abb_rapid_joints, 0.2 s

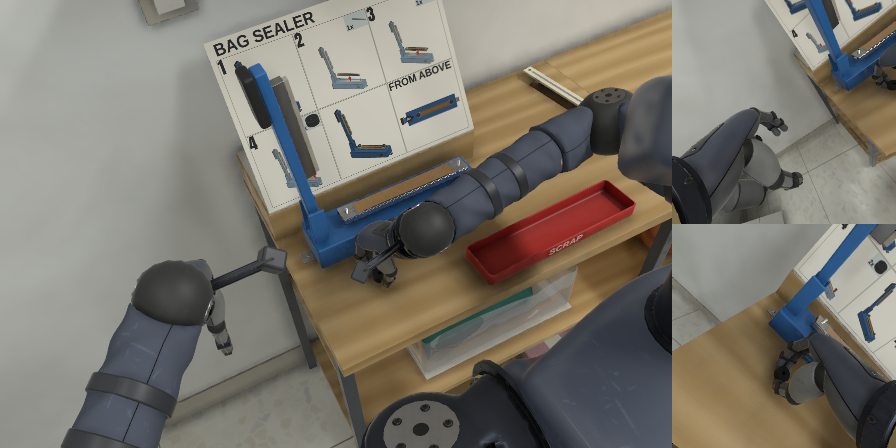R joints 80 8 -96 105 41 -84 90, 471 94 16, 0 0 -100, 98 20 0, 20, tips 15 30 124, 24 64 125, 6 66 126, -10 42 58, -21 41 52. L joints 68 98 -51 136 80 -71 42, 395 358 184, 0 0 -100, -100 0 0, 70, tips 15 -4 125, 24 -89 126, 6 -89 125, -10 -40 66, -22 -39 60. Torso joints 581. Base. Camera -74 310 810, 64 -19 -74, -41 -90 -12
T_ROB_R: MoveAbsJ [80.0,7.9,-96.4,104.6,41.4,-83.6,89.8], vmax, fine, tool0;
T_ROB_R: g_MoveTo 19.6;
T_ROB_R: Set_thumb [14.7,30.0,124.1];
T_ROB_R: Set_index [23.6,63.8,125.0];
T_ROB_R: Set_middle [6.4,65.5,125.8];
T_ROB_R: Set_ring [-9.7,41.9,57.7];
T_ROB_R: Set_little [-21.4,41.0,52.2];
T_ROB_L: MoveAbsJ [67.7,98.4,-51.1,136.1,80.3,-70.9,42.2], vmax, fine, tool0;
T_ROB_L: g_MoveTo 70.0;
T_ROB_L: Set_thumb [15.2,-4.2,124.5];
T_ROB_L: Set_index [23.7,-89.0,125.6];
T_ROB_L: Set_middle [6.0,-89.5,125.3];
T_ROB_L: Set_ring [-9.9,-40.0,65.6];
T_ROB_L: Set_little [-21.7,-38.8,59.9];
Set_torso [580.9];
Set_base [0.0,0.0,0.0];

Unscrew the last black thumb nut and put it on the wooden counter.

T_ROB_R: g_MoveTo 4.9;
T_ROB_R: Set_thumb [14.7,31.0,124.1];
T_ROB_R: Set_index [22.8,62.4,125.3];
T_ROB_R: Set_middle [6.4,64.5,125.8];
T_ROB_R: Set_ring [-9.8,42.0,57.9];
T_ROB_R: Set_little [-21.0,41.0,52.2];
T_ROB_L: g_MoveTo 70.5;
T_ROB_L: Set_thumb [15.4,-3.8,124.5];
T_ROB_L: Set_index [23.7,-89.2,125.5];
T_ROB_L: Set_middle [6.0,-89.6,125.3];
T_ROB_L: Set_ring [-9.9,-40.1,66.2];
T_ROB_L: Set_little [-21.2,-39.0,59.8];
Set_base [0.0,0.1,0.0];
